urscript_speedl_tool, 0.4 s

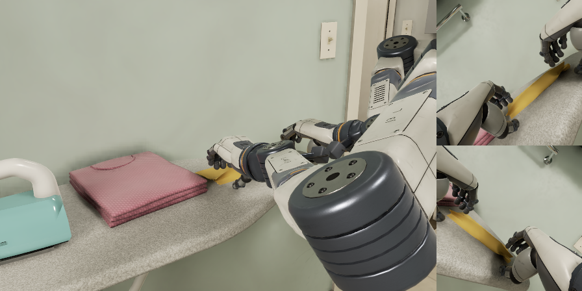R 158 285 740, -35 80 49, -50 -60 62, 37, tips 15 21 124, 21 72 125, 4 73 125, -13 72 122, -28 74 109. L 17 286 660, -26 80 54, 28 60 -75, 37, tips 15 -21 124, 21 -73 125, 4 -73 125, -13 -71 122, -27 -75 110. Camera 1196, -2 32 95, 100 5 0

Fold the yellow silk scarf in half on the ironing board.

speedl(in_tool([-0.010, 0.026, -0.063, 0.46, 0.05, 0.02]), a=5) # right
rq_move(121) # right
set_thumb([0.000, -0.011, 0.000]) # right
set_index([0.000, 0.011, 0.000]) # right
set_middle([0.000, 0.011, 0.000]) # right
set_ring([0.000, 0.013, 0.000]) # right
set_little([0.001, 0.012, 0.000]) # right
speedl(in_tool([-0.011, -0.032, -0.063, -0.44, 0.06, -0.03]), a=5) # left
rq_move(122) # left
set_thumb([0.000, 0.011, 0.000]) # left
set_index([0.000, -0.012, 0.000]) # left
set_middle([0.000, -0.011, 0.000]) # left
set_ring([0.000, -0.017, 0.000]) # left
set_little([-0.001, -0.013, 0.000]) # left
